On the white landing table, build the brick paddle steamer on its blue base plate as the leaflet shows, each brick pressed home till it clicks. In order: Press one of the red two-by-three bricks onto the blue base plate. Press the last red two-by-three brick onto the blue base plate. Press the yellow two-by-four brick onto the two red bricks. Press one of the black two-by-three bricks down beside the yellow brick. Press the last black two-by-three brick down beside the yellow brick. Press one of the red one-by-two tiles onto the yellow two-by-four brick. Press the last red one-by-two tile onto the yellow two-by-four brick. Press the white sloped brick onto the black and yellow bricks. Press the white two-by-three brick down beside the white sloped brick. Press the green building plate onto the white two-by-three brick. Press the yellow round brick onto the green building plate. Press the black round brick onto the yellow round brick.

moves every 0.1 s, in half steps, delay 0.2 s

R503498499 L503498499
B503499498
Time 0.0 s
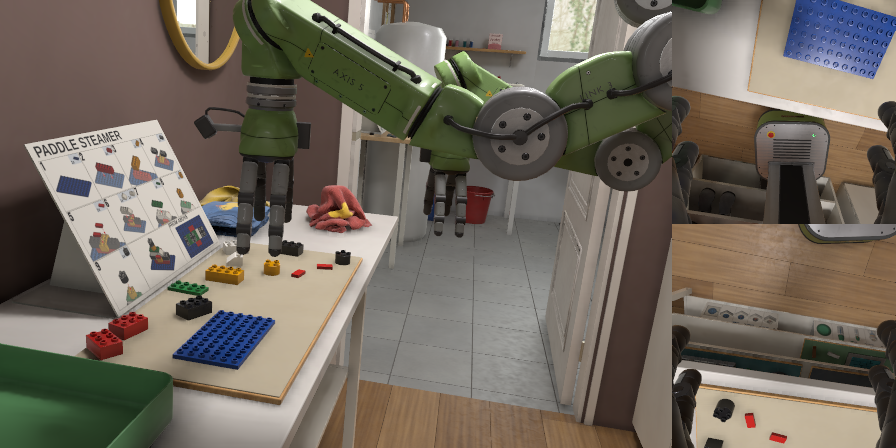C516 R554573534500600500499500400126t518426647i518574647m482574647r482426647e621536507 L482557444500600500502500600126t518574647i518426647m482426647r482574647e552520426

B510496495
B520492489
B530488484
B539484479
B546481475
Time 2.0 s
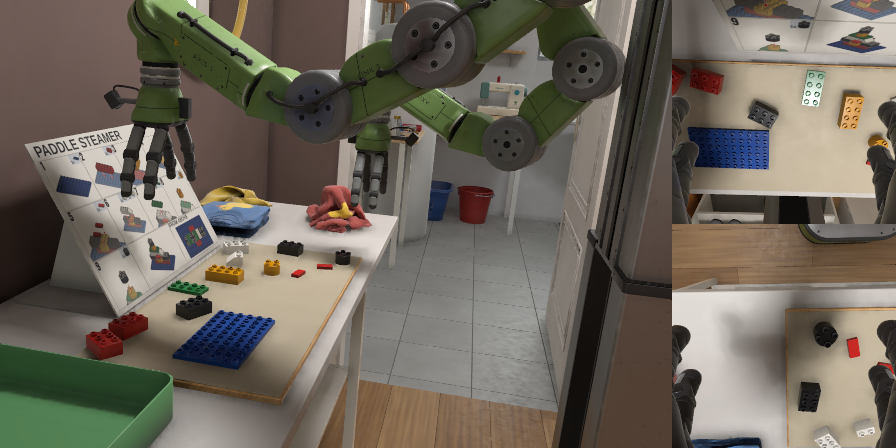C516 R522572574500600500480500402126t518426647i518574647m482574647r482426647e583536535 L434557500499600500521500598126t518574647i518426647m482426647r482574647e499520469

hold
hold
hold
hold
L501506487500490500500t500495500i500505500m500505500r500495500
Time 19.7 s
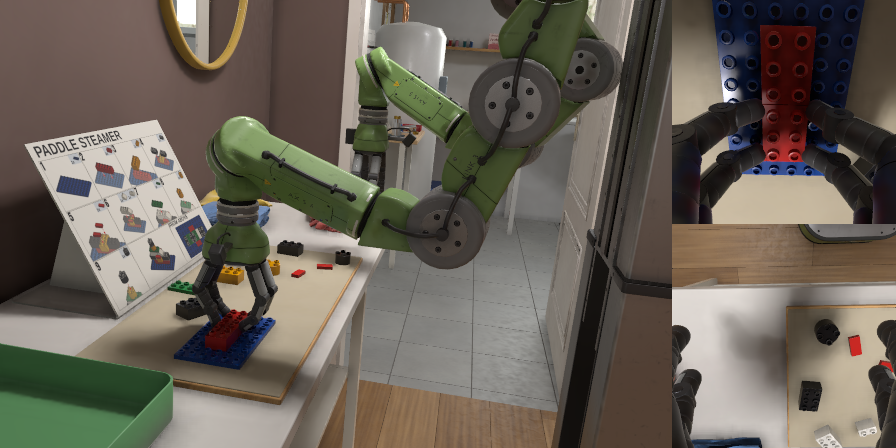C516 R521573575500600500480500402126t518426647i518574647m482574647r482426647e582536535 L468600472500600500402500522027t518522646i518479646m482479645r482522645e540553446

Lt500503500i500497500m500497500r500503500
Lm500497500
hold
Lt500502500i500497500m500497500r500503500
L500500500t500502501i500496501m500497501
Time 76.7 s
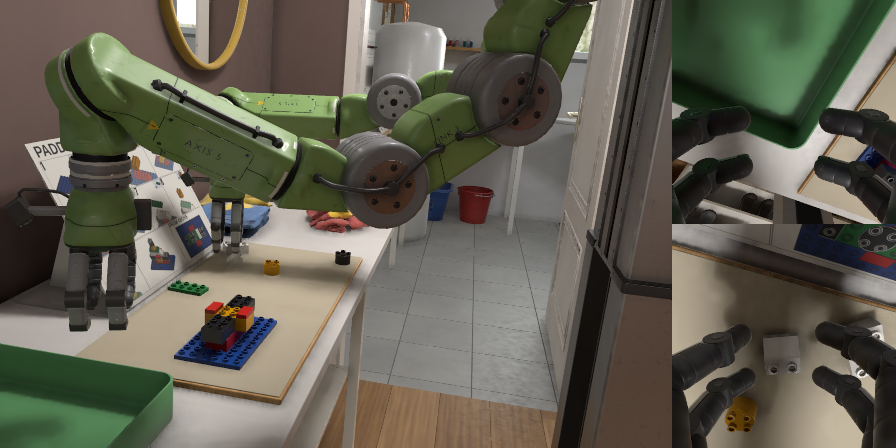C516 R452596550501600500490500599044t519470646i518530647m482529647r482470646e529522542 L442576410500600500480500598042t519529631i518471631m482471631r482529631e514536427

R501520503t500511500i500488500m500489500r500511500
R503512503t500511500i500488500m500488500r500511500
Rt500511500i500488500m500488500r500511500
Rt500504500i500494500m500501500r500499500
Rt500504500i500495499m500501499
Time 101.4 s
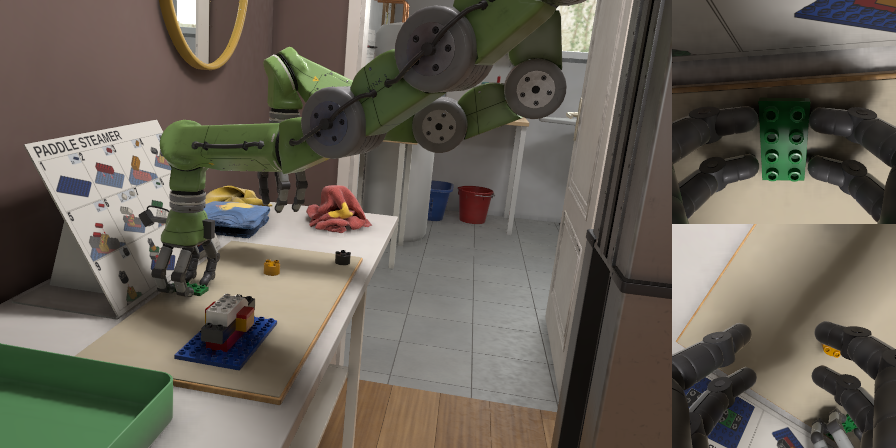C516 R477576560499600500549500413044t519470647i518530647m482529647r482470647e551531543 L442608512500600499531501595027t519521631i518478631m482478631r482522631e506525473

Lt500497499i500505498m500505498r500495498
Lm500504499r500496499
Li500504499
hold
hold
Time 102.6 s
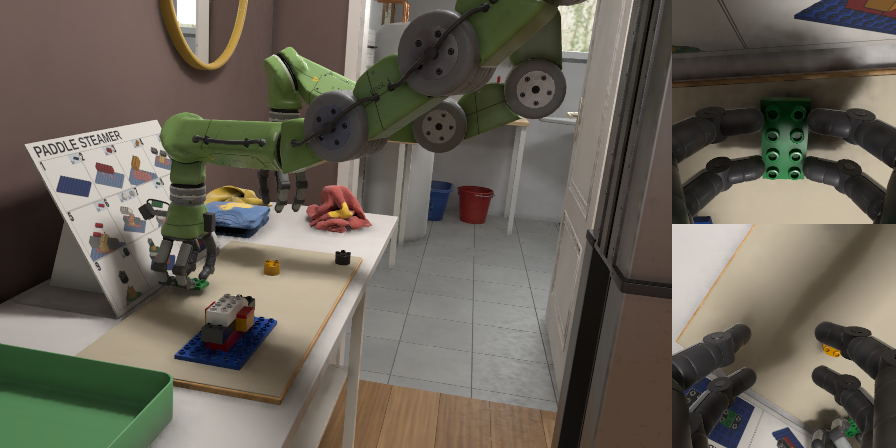C516 R477576560499600500549500413044t519470647i518530647m482529647r482470647e551531543 L442604512500600499530501595026t519521630i518480630m482480630r482521630e507527472

L522464457501462498500i500508496m500508496r500492496
L523472455499460497500t500494497i500509496m500509496r500491496
L521478454498458499500i500510496m500510496r500490496
L523482455498458499500t500493496i500511495m500511495r500489495
L523486455498460499500
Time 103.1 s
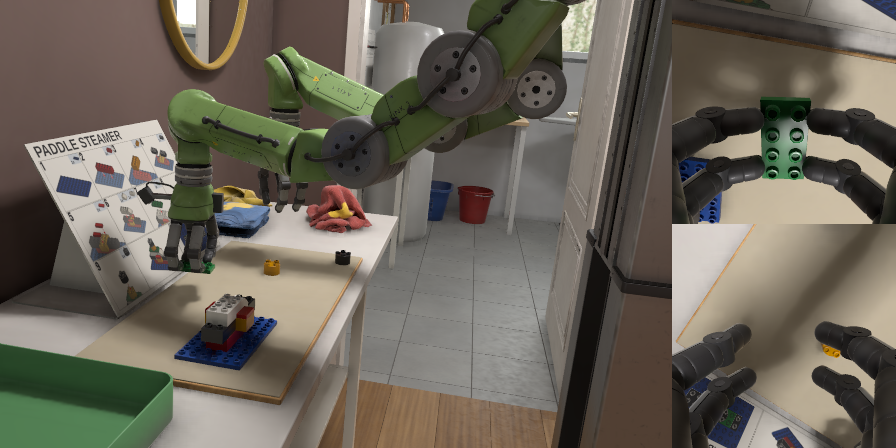C516 R477576560499600500549500413044t519470647i518530647m482529647r482470647e551531543 L447594503500600500501500600026t519521630i518480630m482479630r482521630e515536464

L523486453499460497500
R503498499 L523488453500460500500
L523488453500458500500
L523490453498460499500
L523490453499460497500
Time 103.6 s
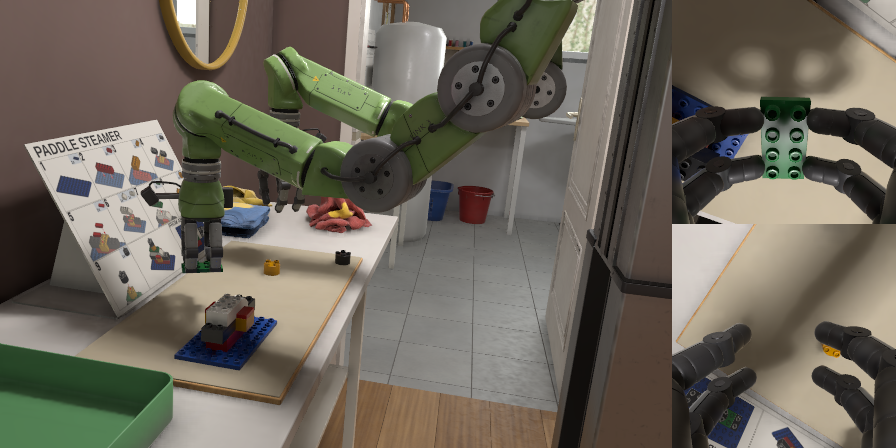C516 R477576560499600500549500413044t519470647i518530647m482529647r482470647e551531543 L451590493499600500469500595026t519521630i518480630m482480630r482521630e520540459

L524492456499460497500
L523492458498460499500
L522494457498460499500
L520494456500460500500
L520492456500460500500
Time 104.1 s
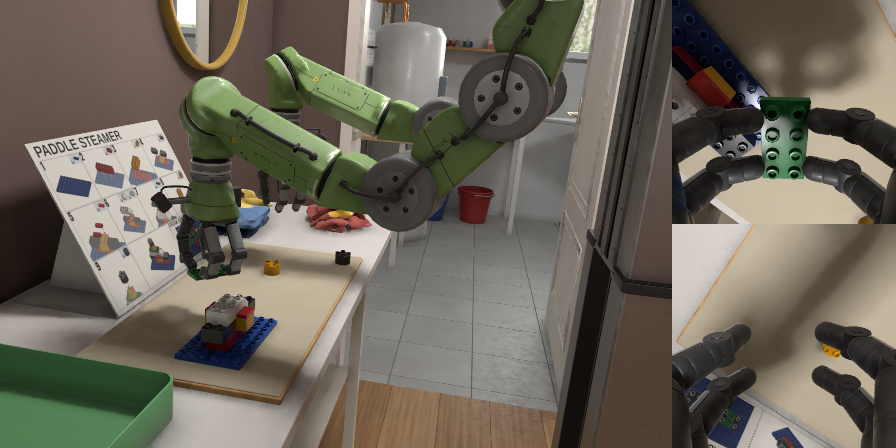C516 R477576560499600500549500413044t519470647i518530647m482529647r482470647e551531543 L457588480500600499434500575026t519521630i518480630m482480630r482521630e528545452

L520492456498460499500
L520494456499460497500
L522496457501460498500
L523496455500460500500
L520500461498464499500
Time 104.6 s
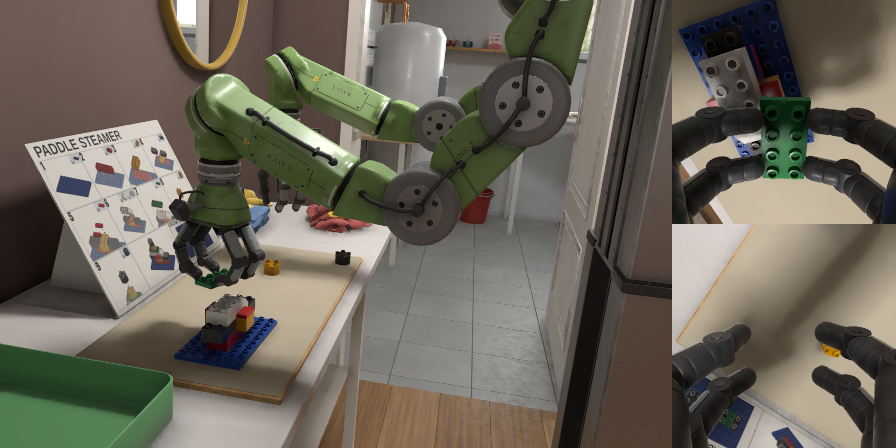C516 R477576560499600500549500413044t519470647i518530647m482529647r482470647e551531543 L461586470500600500413500550026t519521630i518480630m482480630r482521630e532547448

L516508470498472499500
L511512481498484499500
hold
L503500499500498500500
hold
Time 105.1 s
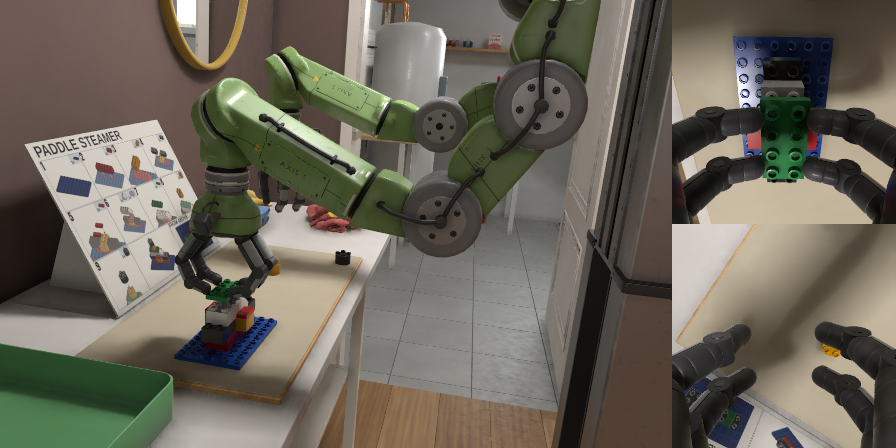C516 R477576560499600500549500413044t519470647i518530647m482529647r482470647e551531543 L466588462501600500403501524026t519521630i518480630m482480630r482521630e537549444

hold
L503506499
L503512499
L501512498
L501510498
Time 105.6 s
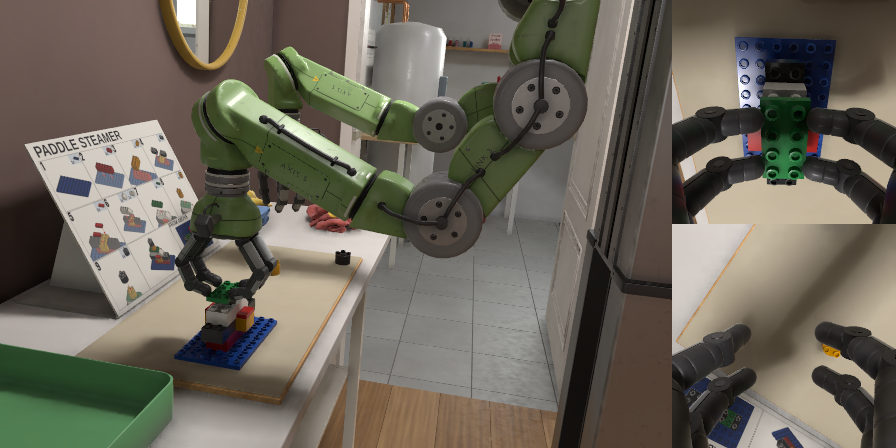C516 R477576560499600500549500413044t519470647i518530647m482529647r482470647e551531543 L466588461501600500403501523026t519521630i518480630m482480630r482521630e538549444

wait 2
L504502500
hold
L506502501
L504504500
L504510500
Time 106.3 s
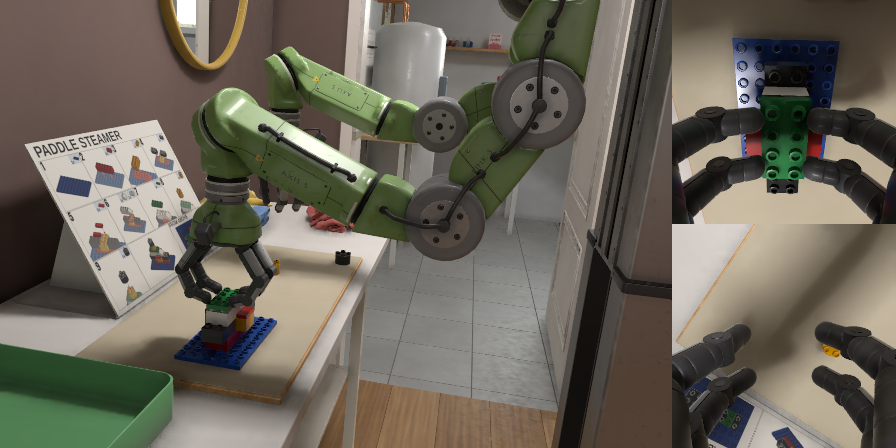C516 R477576560499600500549500413044t519470647i518530647m482529647r482470647e551531543 L466590461501600500403501523026t519521630i518480630m482480630r482521630e538550444

L504514500
L506520501
L506524501
L506528501
L506526501
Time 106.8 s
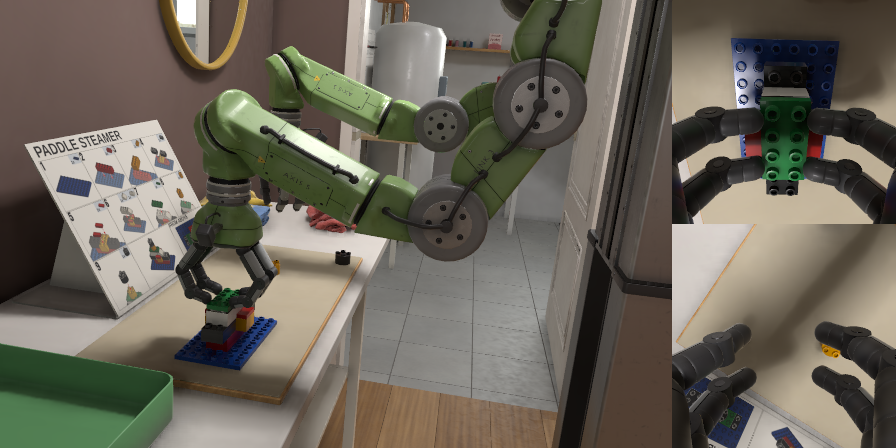C516 R478575560499600500549500413044t519470647i518530647m482529647r482470647e551531543 L466591461500600500403500523026t519522629i518480629m482480629r482521629e538550444

L508526501
hold
hold
L506512501
L506500501t500495499i500509498m500508498r500491498
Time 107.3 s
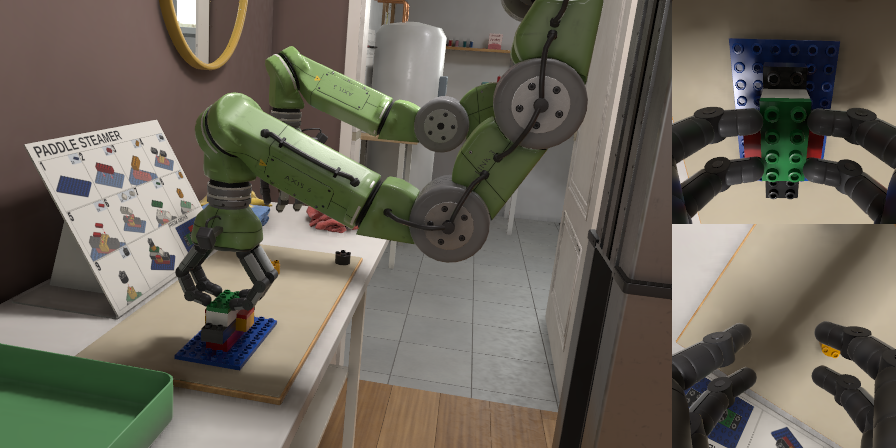C516 R478576560499600500549500413044t519470647i518530647m482529647r482470647e550531543 L466592461499600500403499523026t519522629i518479628m482479628r482521628e539550444

L506498501t500498499i500503499m500503499r500497499
L506496501t500500499i500500499m500500499r500500499
Lt500502499i500499499m500499499r500501499
Lt500503500i500497500m500497500r500502500
Lt500503500m500496500r500503500
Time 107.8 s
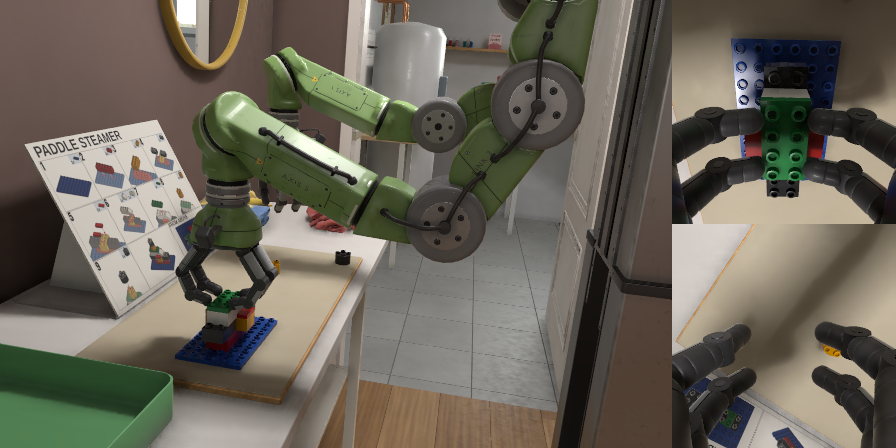C516 R477576560500600500549500413044t519470647i518530647m482529647r482470647e551531543 L466591461501600500403501523026t519522629i518479629m482479629r482522629e539550444

Lt500505501i500495501m500495501r500505501
Li500495501m500495501r500505501
Lt500503501i500495501
Lm500497501r500503501
Li500498501m500498501
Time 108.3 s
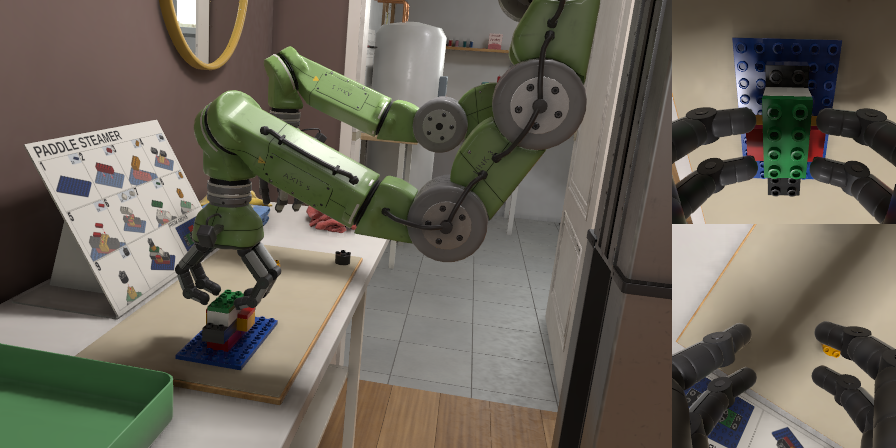C516 R477576560499600500549500413044t519470647i518530647m482529647r482470647e551531543 L466591462501600500403501523038t519528629i518474629m482474629r482527629e539550444

Lt499501501r500501501
L504498500m500499501
hold
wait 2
R498512481500508500500 L501484498
R493526462500514500500 L502468496
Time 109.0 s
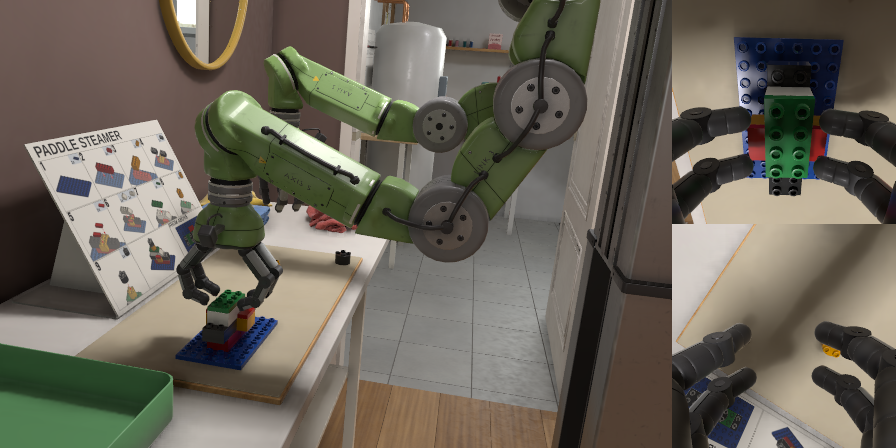C516 R477576560499600500549500413044t519470647i518530647m482529647r482470647e551531543 L467591462501600500403501523042t518529631i518471630m482471631r482529630e539550444

R491538448500518500500 L498450481
R486542443500520500500 L494444460
R485550436500524500500 L487450428
R486554434500524500500 L482464404
R489552447499518502500 L479474392
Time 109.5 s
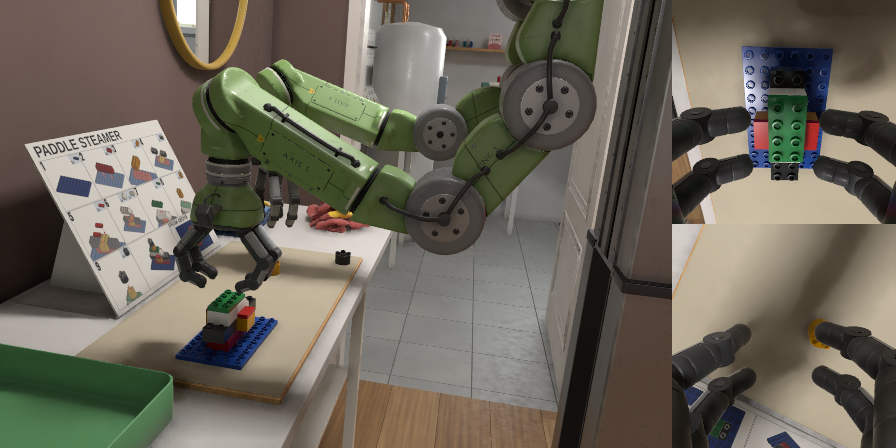C516 R475583551500600500539500408044t519470647i518530647m482529647r482470647e550535540 L466582458500600500403500523042t518529631i518471630m482471631r482529631e537547443

R492544465499512502500 L479480392
R497526483 L478486393
R500508496499502502500 L476490393
L474492392
L475496394
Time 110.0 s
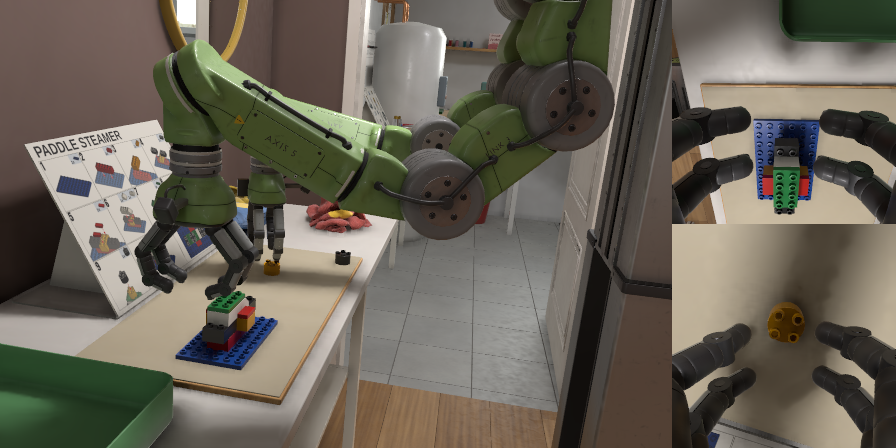C516 R472595539501600500525500403044t519470647i518530647m482529647r482470647e548539537 L460576431501600501403501524042t518529631i518471630m482471631r482529630e532540436

L481504412
L488510435
L496506465
R504500502
hold
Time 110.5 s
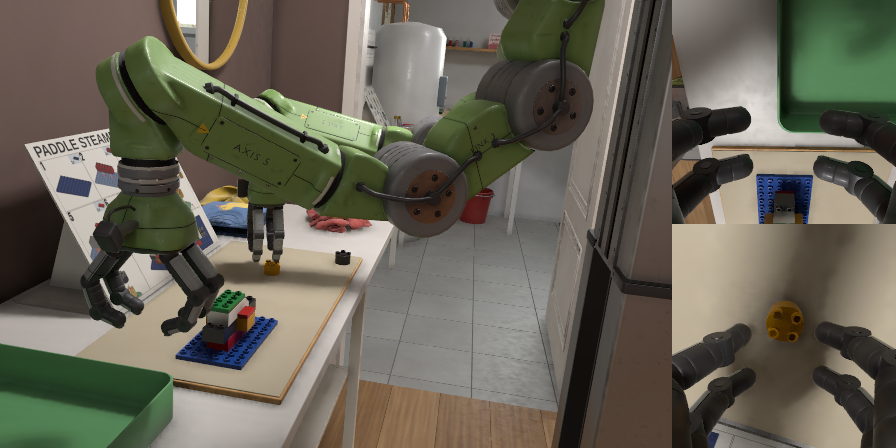C516 R472595539500600500525500403044t519470647i518530647m482529647r482470647e549539537 L454576407501600500403501524042t518529631i518471630m482471631r482529630e524538428

hold
hold
hold
L501500503
hold
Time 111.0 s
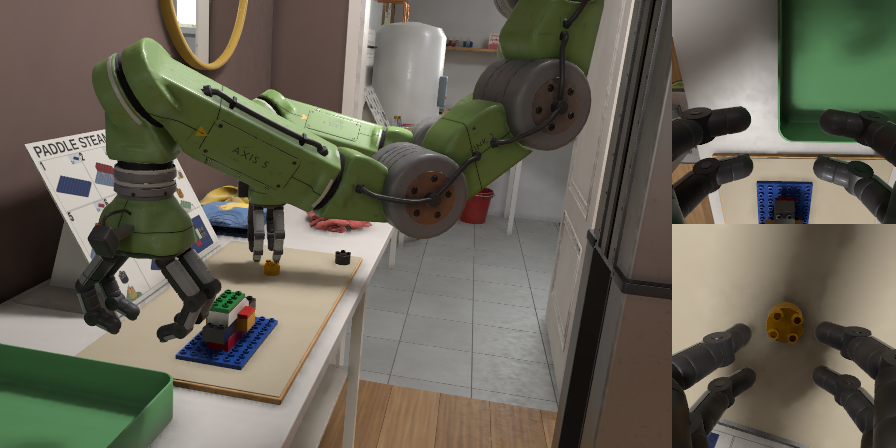C516 R472595539500600500525500403044t519470647i518530647m482529647r482470647e549539537 L454577406501600500403501523042t518529631i518471630m482471631r482529630e524538427

L501498503
hold
hold
hold
R500516500
R497532497t500503500i500496500m500497500r500503500
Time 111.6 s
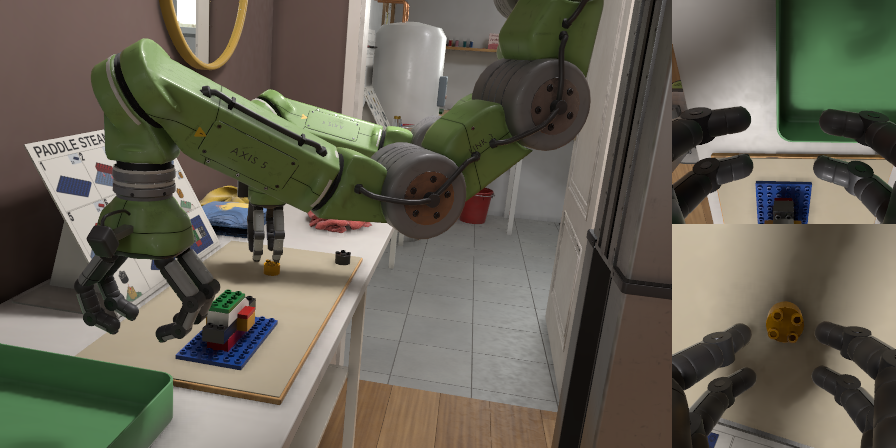C516 R472595539500600500525500403044t519470647i518530647m482529647r482470647e549539537 L454577406501600500403501523042t518529631i518471630m482471631r482529631e524538427

R499532497t500509500i500491500m500491500r500509500
R502520501t500512500i500487500m500487500r500512500
Rt500512500i500487500m500487500r500513500
Rt500504498i500492497m500493497r500507497
Rt500514493i500477489m500482491r500519491 L504498502
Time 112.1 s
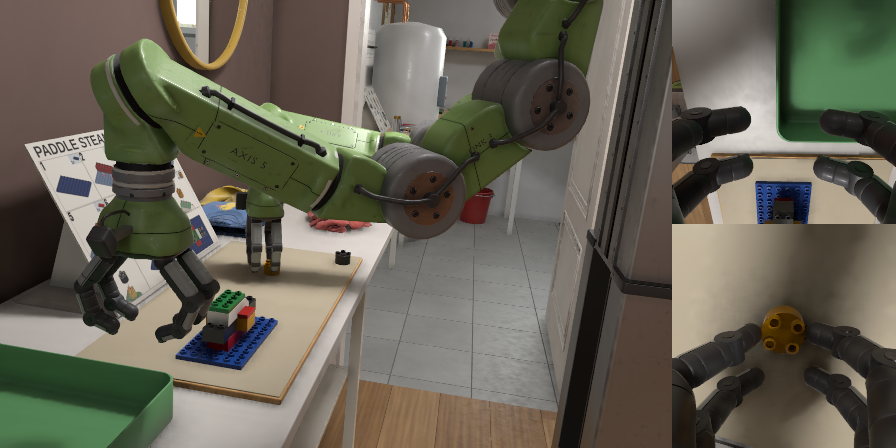C516 R471601539500600500525500403028t519478647i518522648m482520647r482479647e548541537 L454577406501600500403501523042t518529631i518471630m482471631r482529630e524538427

R502502501t500524488i500464480m500471483r500529483
R502498501t500528486i500462479m500472483r500528483
R502484501t500530486i500461479m500478487r500522487
R503468497
R501452478499502502500r500521488
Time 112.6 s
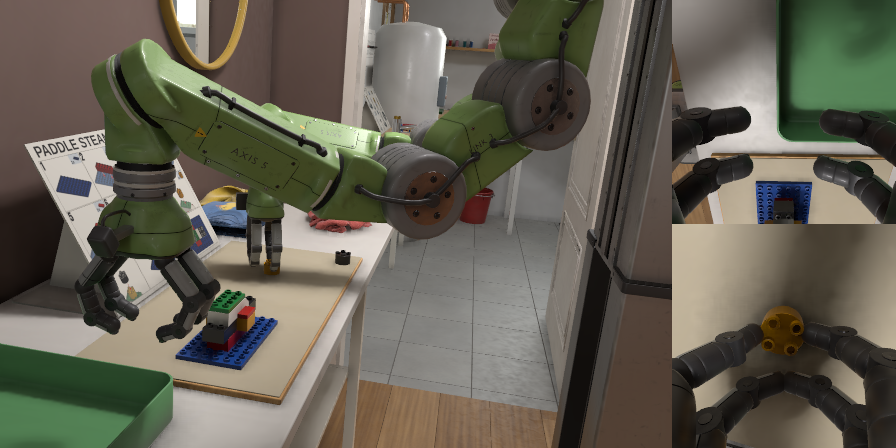C516 R471601539500600500525500403025t519479646i518520646m482505640r482495640e548541537 L454577406501600500403501523042t518529631i518471630m482471631r482529631e524538427

R498442455500504500500
R492442430500506500500
R490452412500508500500
R487462398500510500500
R487470393500510500500
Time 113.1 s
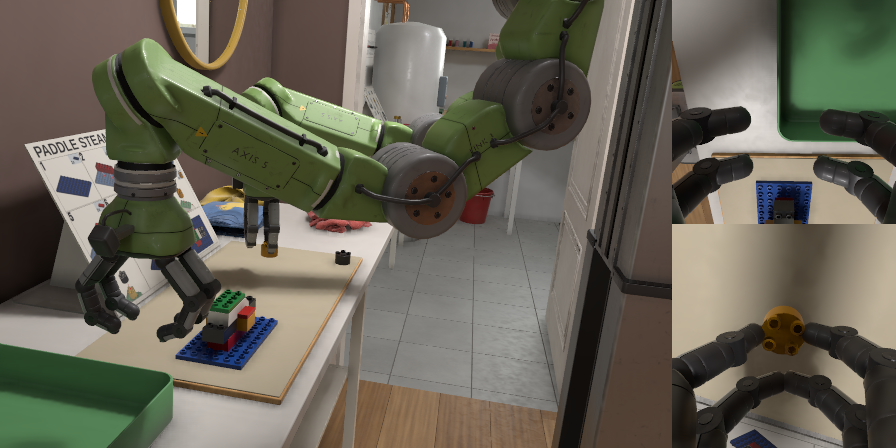C516 R470588528499600500522501402025t519480646i518520646m482505641r482495640e547538534 L454577406501600500403501523042t518529631i518471630m482471631r482529630e524538427

R488474391498508499500
R490478392498508499500
R489482394498510499500
R491488395499510502500
R488490391499510502500
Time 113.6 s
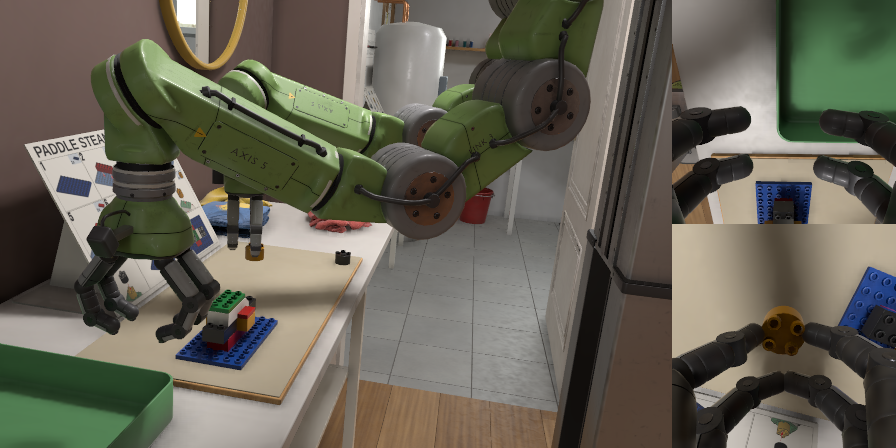C516 R466581500500600501513501401025t519480646i518520646m482505641r482495640e540534524 L454577406501600500403501523042t518529631i518471630m482471631r482529630e524538427

R486490390497508501500
R485492392497508501500
R489498398497508501500
R493506420497508501500
R496510446497506501500
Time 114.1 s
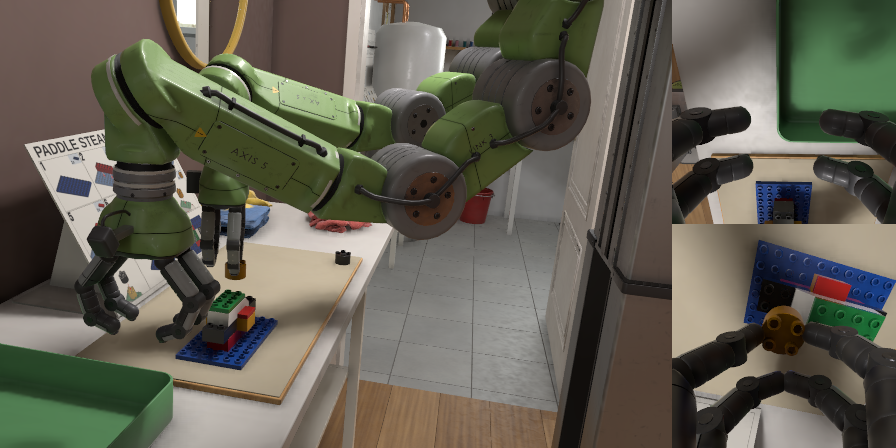C516 R463580472500600501505501400025t519480646i518520646m482505641r482495640e531527509 L454577406501600500403501523042t518529631i518471630m482471631r482529630e524538427

R498508475
R501502494
hold
R503498503499500502500
hold
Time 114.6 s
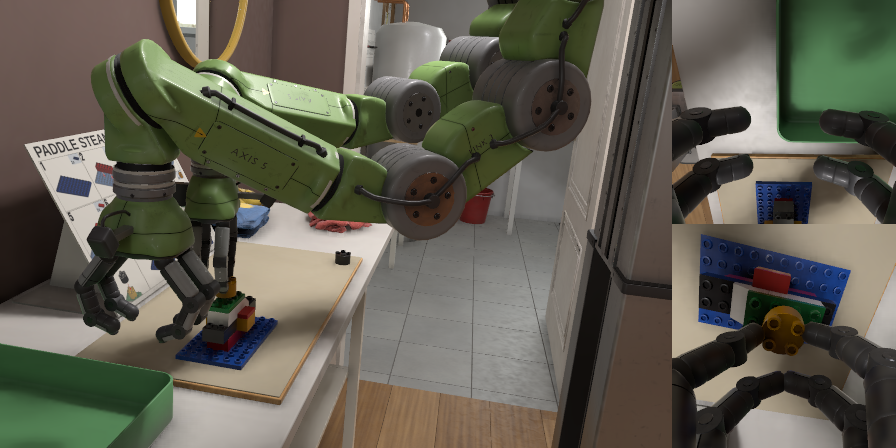C516 R461581462500600501502501400025t519480646i518520646m482505641r482495640e527522502 L454577406501600500403501523042t518529631i518471630m482471631r482529630e524538427

hold
R504500500500498500500
R506502501500496500500
R506506501
R504508502
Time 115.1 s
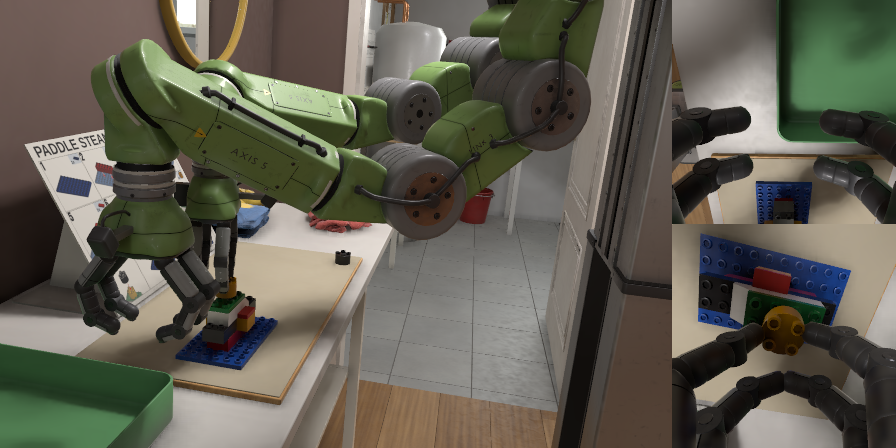C516 R462582461500600501503501400025t519480646i518520646m482505641r482495640e528523502 L454577406501600500403501523042t518529631i518471630m482471631r482529630e524538427

hold
hold
hold
R502506501
R504512502
R504516502
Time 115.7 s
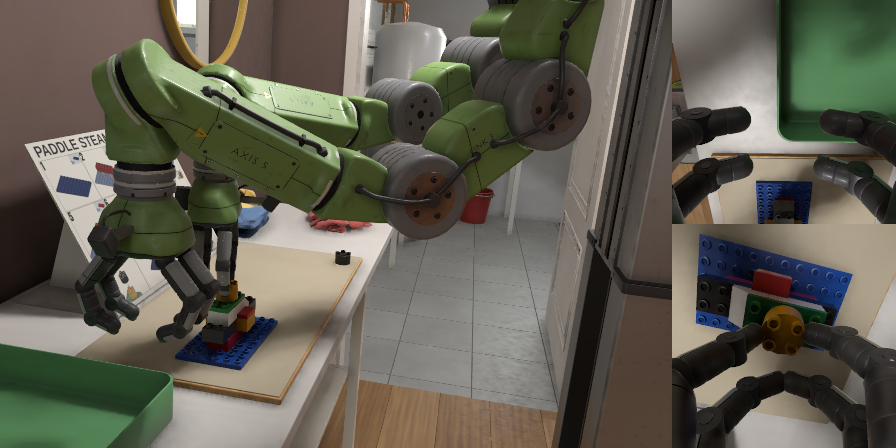C516 R462583461500600501503501400025t519480646i518520646m482505641r482495640e528523502 L454577406501600500403501523042t518529631i518471630m482471631r482529630e524538427

R504518502
R504514502
hold
hold
R504510502
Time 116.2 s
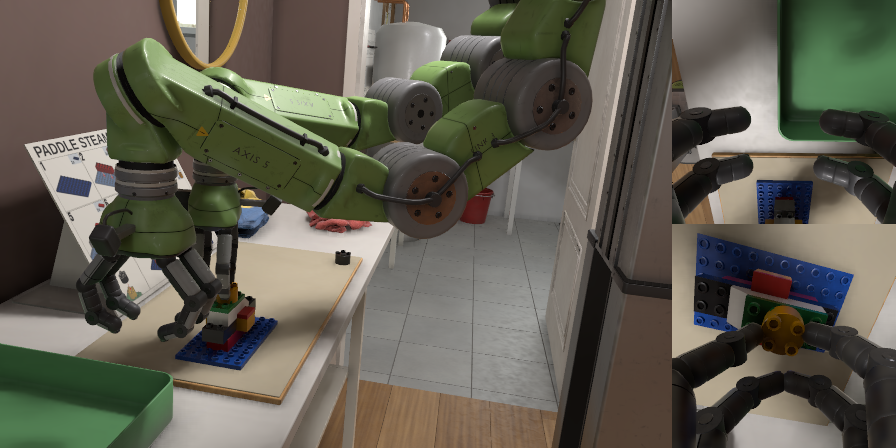C516 R462584461500600501504501400025t519480646i518520646m482505641r482495640e527523502 L454577406501600500403501523042t518529631i518471630m482471631r482529630e524538427

R504504502t500522491i500469486m500483491r500517491
R504502502t500508498i500489497m500494498r500506498
R505502502t500499500i500500501m500501500r500499500
R505502502t500499500i500501500
Rt500499499i500501499m500501499r500499499
Rt500498500i500502500m500502500r500498500
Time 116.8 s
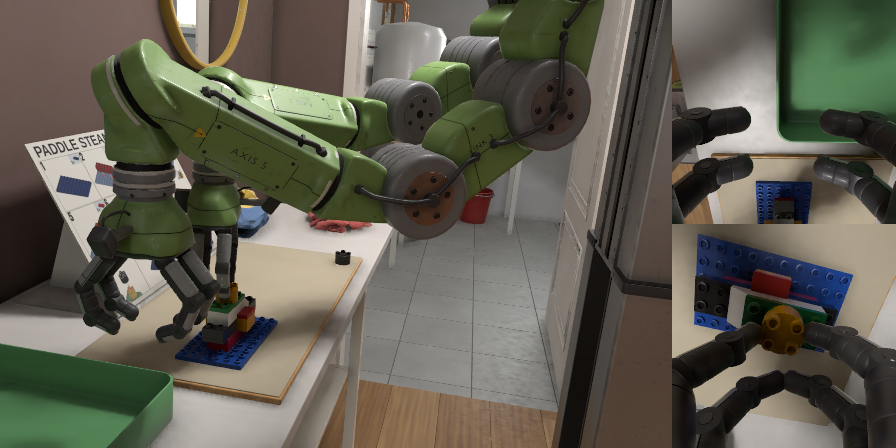C516 R462583461500600501504501400027t519478646i518521646m482506642r482494641e528523502 L454577406501600500403501523042t518529631i518471630m482471631r482529630e524538427

Rt500495500i500505500m500508502r500492502
Rt500491500i500509500m500517504r500484504
Rt500494500i500506500m500518504r500483504
Rt500498500m500514503r500486503
Rm500508502r500492502
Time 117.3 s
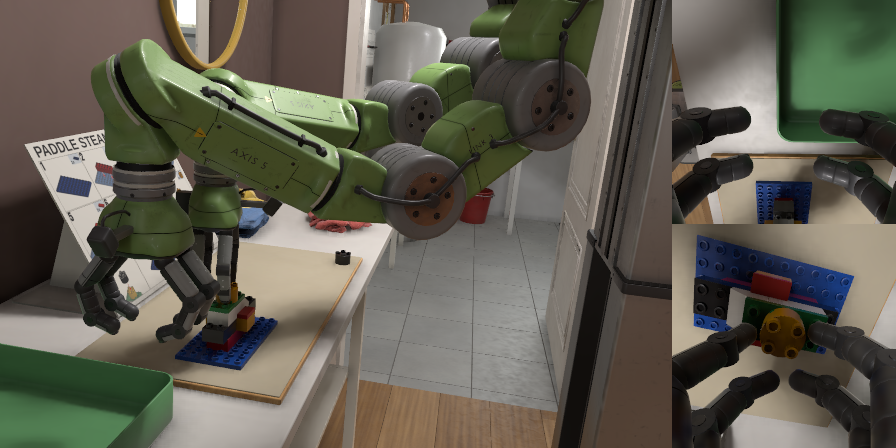C516 R462584461500600501503501400038t519472646i518526647m482514643r482486643e528523502 L454577406501600500403501523042t518529631i518471630m482471631r482529630e524538427

R503496503m500505501r500495501
hold
hold
hold
R504484502
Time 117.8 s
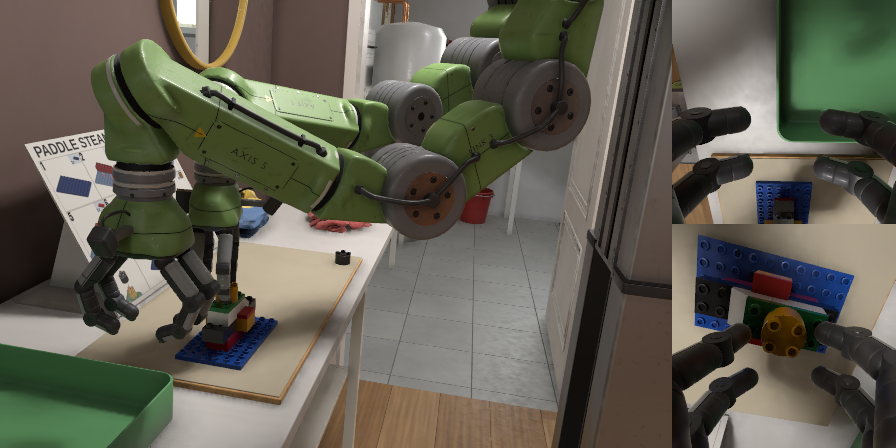C516 R462584461499600501503501400044t519470646i518530646m482529646r482471646e528523502 L454577406501600500403501523042t518529631i518471630m482471631r482529630e524538427

R506470507
R514466528
R525474555
R537482578
R544490592
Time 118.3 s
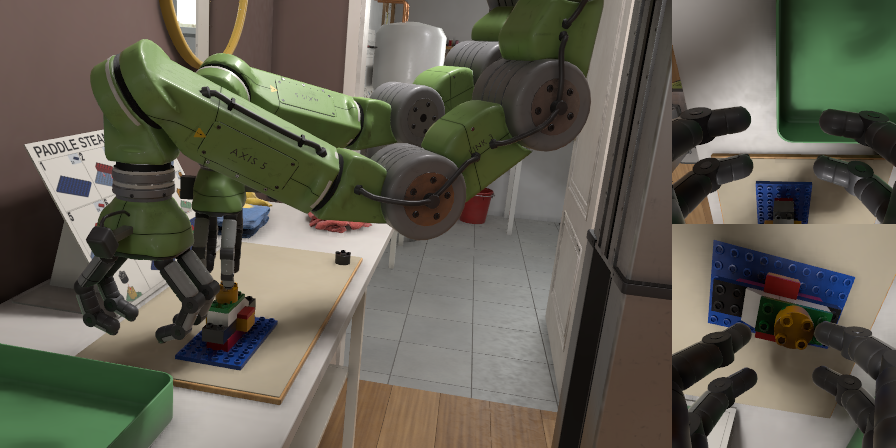C516 R464579465499600500503500400044t519470646i518530646m482529646r482471646e529524504 L454577406501600500403501523042t518529631i518471630m482471631r482529630e524538427

R548496598
R547500600501502498500
R545502604
R543504608
R543504608
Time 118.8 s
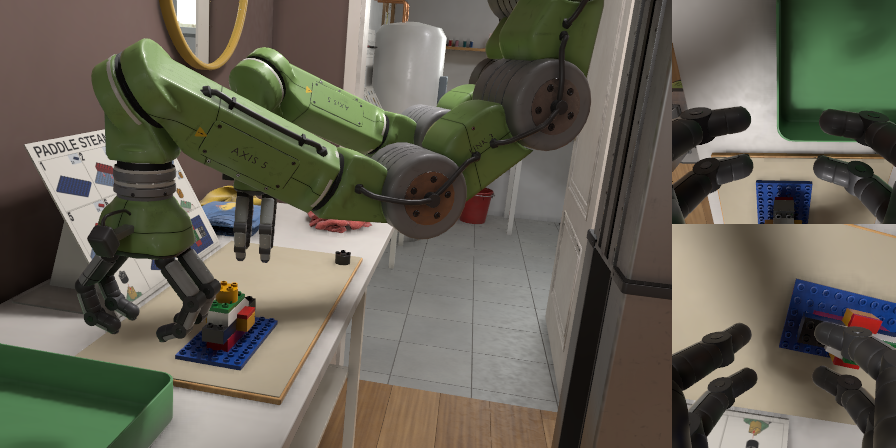C516 R474577488499600499503500400044t519470646i518530646m482529646r482471646e542533517 L454577406501600500403501523042t518529631i518471630m482471631r482529630e524538427

R542506605503502499500e553504544 Le498502499
R544508601
R545508599
R545512599501502498500
R542512600
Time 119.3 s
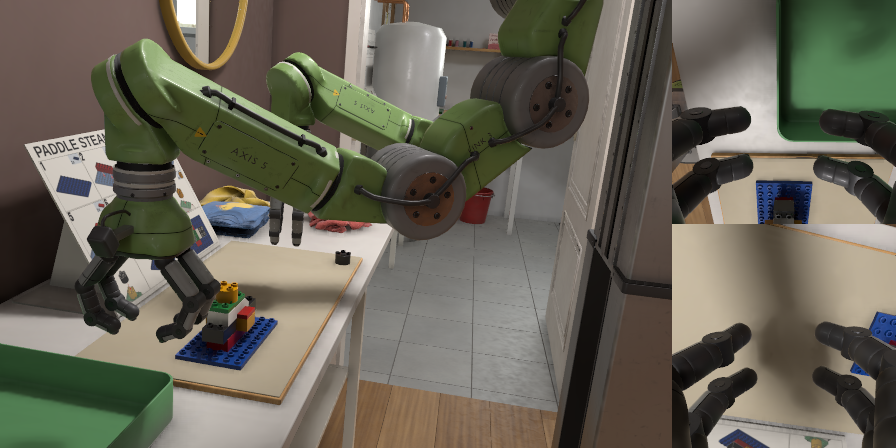C516 R485578515499600500502500400044t519470646i518530646m482529646r482471646e557537530 L454577406501600500403501523042t518529631i518471630m482471631r482529630e524538427

R542516600
R542518600
R544524601
R545526599503502499500
R544536597
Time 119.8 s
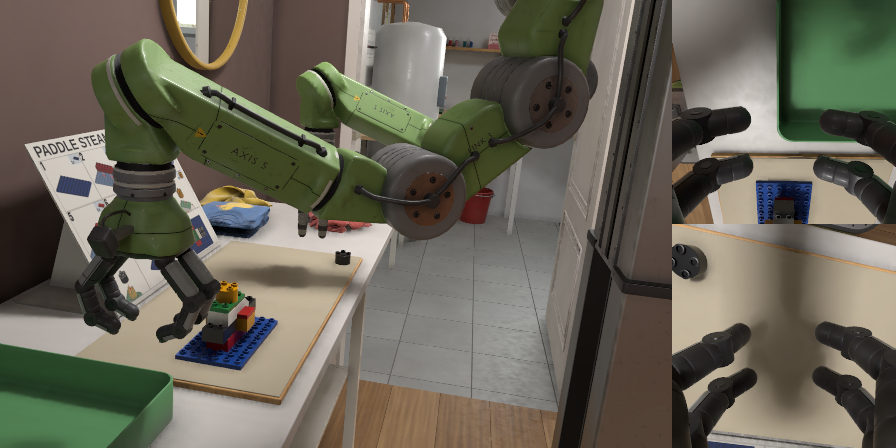C516 R496582543499600499501499400044t519470646i518530646m482529646r482471646e571539536 L454577406501600500403501523042t518529631i518471630m482471631r482529630e524538427

R539544588
R530550564
R520548538
R512532517
R506512507
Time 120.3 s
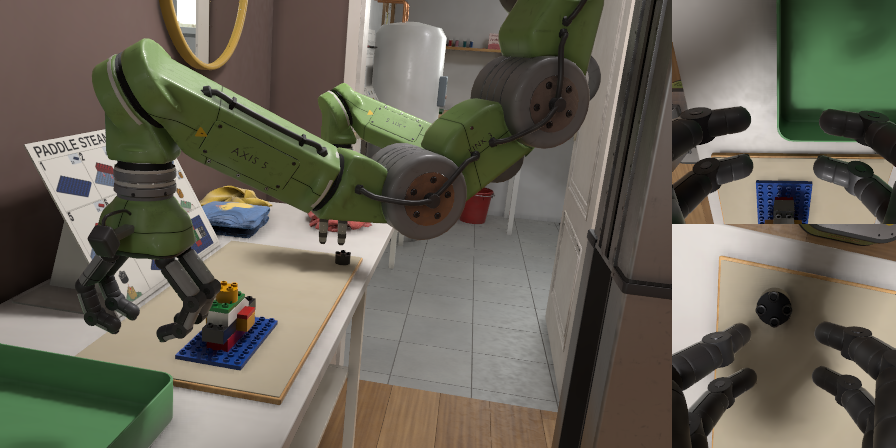C516 R504592561500600500500500400044t519470646i518530646m482529646r482471646e576542537 L454577406501600500403501523042t518529631i518471630m482471631r482529630e524538427

hold
hold
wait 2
R500500500
hold
hold
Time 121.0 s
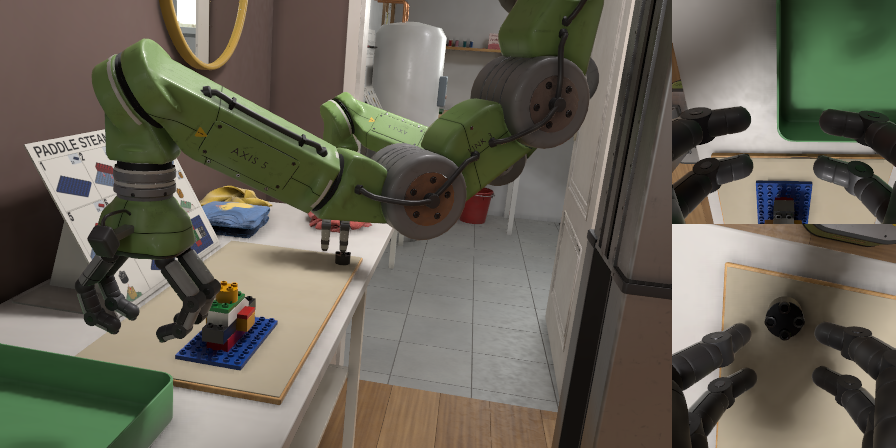C516 R505595562500600501500501400044t519470646i518530646m482529646r482471646e577543537 L454577406501600500403501523042t518529631i518471630m482471631r482529630e524538427

hold
R507502499500502500500
R512508499500504500500
R509520500
R504530502t499502500i500498500m500498500r500502500
R501526503t499507500i500492500m500492500r500507500
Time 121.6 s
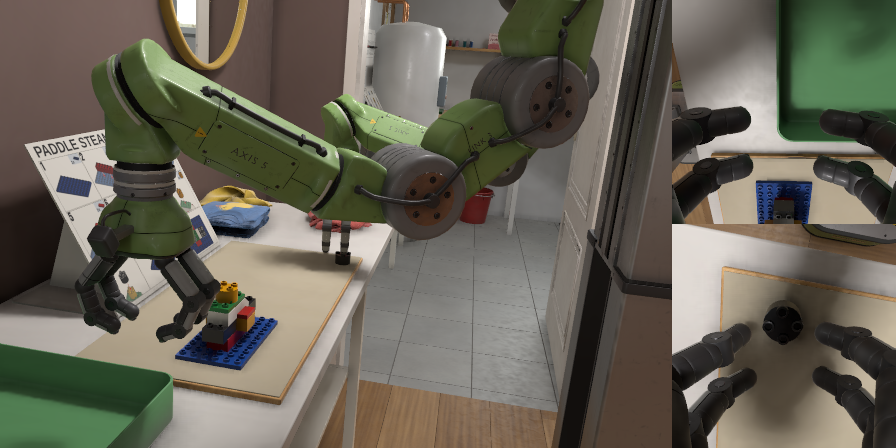C516 R506596562500600501498501400044t519470646i518530646m482529646r482471646e578544537 L454577406501600500403501523042t518529631i518471630m482471631r482529630e524538427

R502518501t500511500i500488500m500489500r500511500
R502508501t500511500i500488500m500489500r500511500
Rt500511500i500489500m500490500r500511500
Rt500508497i500486495m500489496r500511496
Rt500518491i500472486m500477488r500522488
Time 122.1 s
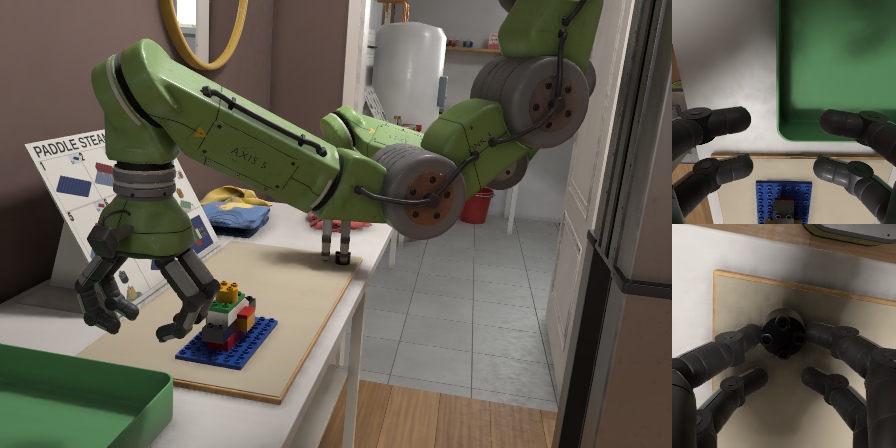C516 R506601562500600501498501400027t518479647i518522648m482517646r482483646e579545536 L454577406501600500403501523042t518529631i518471630m482471631r482529630e524538427

R503498499t500526485i500461476m500469480r500530480
R503484499i500463479m500477486r500523486
R504466495t500530486i500461479m500478487r500522488
R498448481498496499500t500529487m500478488
R486436463498494499500
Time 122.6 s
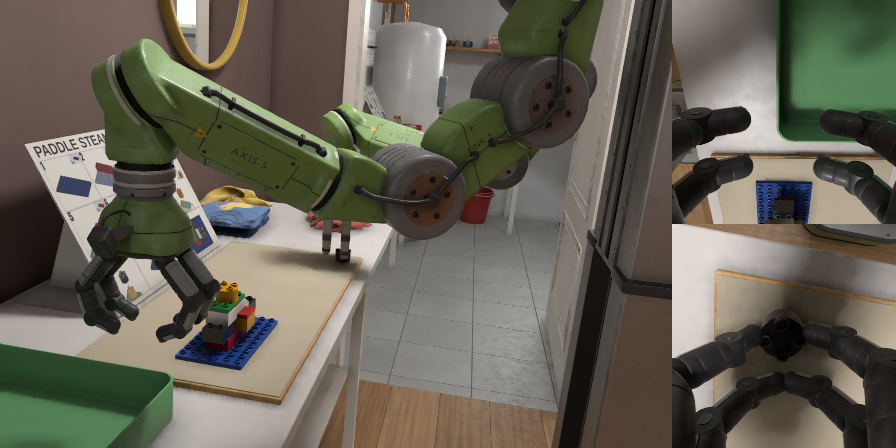C516 R506599562500600501498501400025t518479645i518520646m482505640r482495640e579545536 L454577406501600500403501523042t518529631i518471630m482471631r482529630e524538427

R473434439500490500500
R465444418500486500500
R460454405500484500500
R460464400498484499500
R461472401498484499500
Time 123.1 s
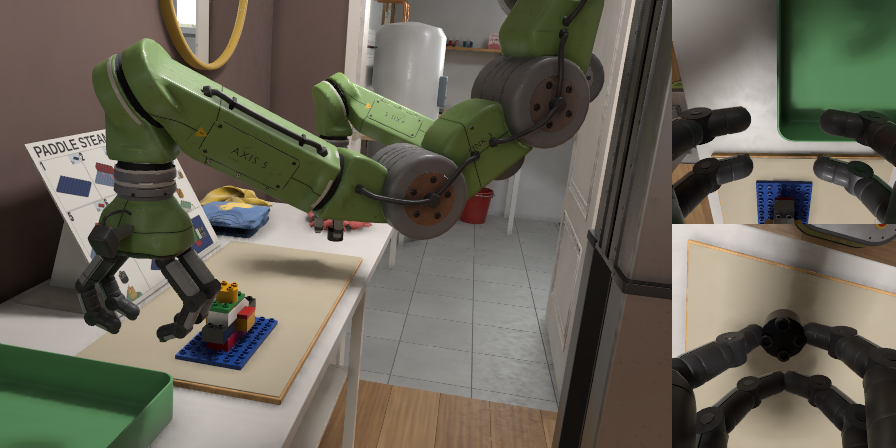C516 R500585547499600501507501400025t518480646i518520646m482505641r482495641e575541537 L454577406501600500403501523042t518529631i518471630m482471631r482529630e524538427

R462476404497484501500
R460478405497484501500
R458480404497484501500
R458482400497484501500
R459484398497484501500
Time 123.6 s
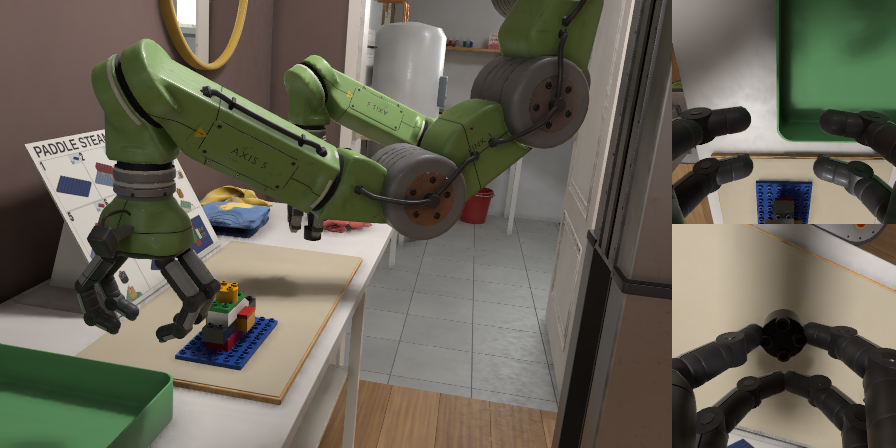C516 R489578522500600501521501402024t518480646i518520646m482505641r482495641e564538533 L454577406501600500403501523042t518529631i518471630m482471631r482529630e524538427

R458486400499484502500
R458488400499484502500e439476455
R458490400497484501500
R459492398497484501500
R459494398497484501500
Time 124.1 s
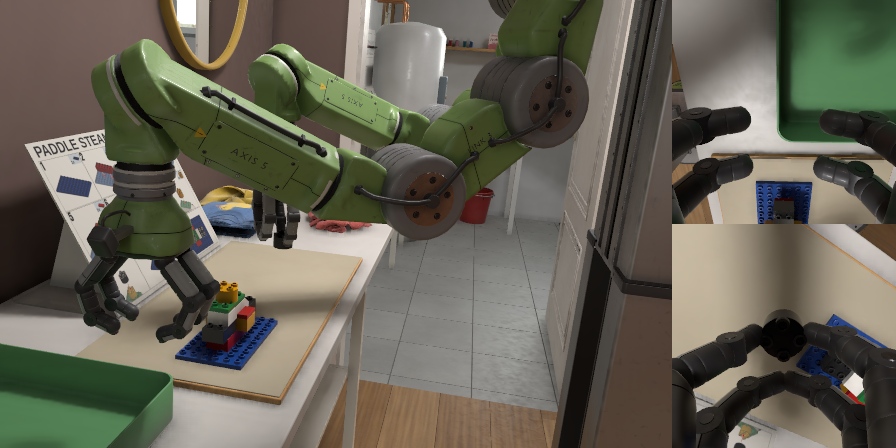C516 R478575495500600501535501406024t518480646i518520646m482505641r482495641e549533523 L454577406501600500403501523042t518529631i518471630m482471631r482529630e524538427

R460494400497484501500
R461498403498482504500
R463500406498484504500
R471506423497488503500
R477510448497492501500
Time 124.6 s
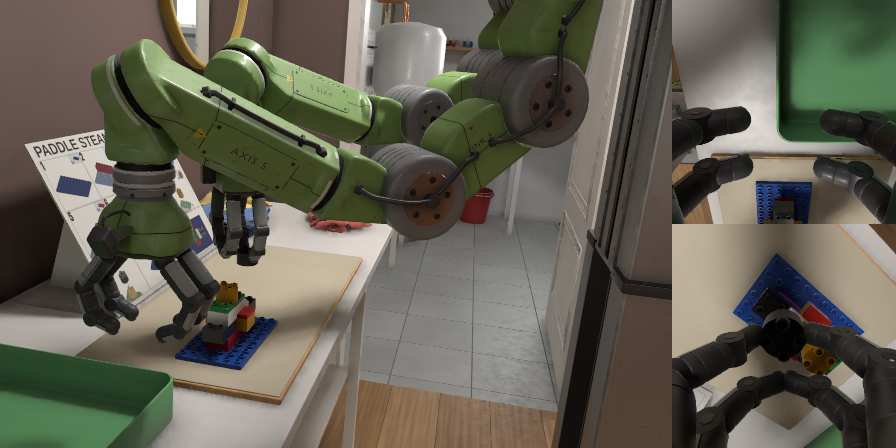C516 R467574469500600501548501412024t518480646i518520646m482505641r482495641e534525509 L454577406501600500403501523042t518529631i518471630m482471631r482529630e524538427

R489508475497494501500
R496502494
hold
hold
hold
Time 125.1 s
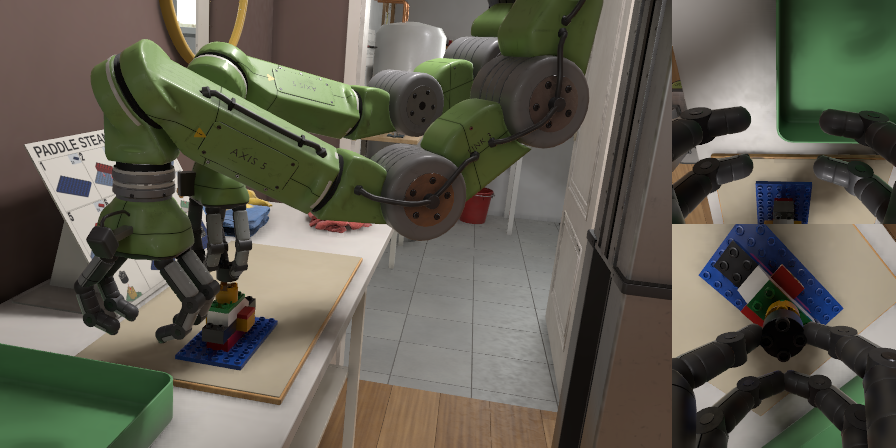C516 R463576460500600500553500415024t518480646i518520646m482505641r482495641e528520501 L454577406501600500403501523042t518529631i518471630m482471631r482529630e524538428

R502498501499500502500
R502504501
R500514500500502500500
R500516500
hold
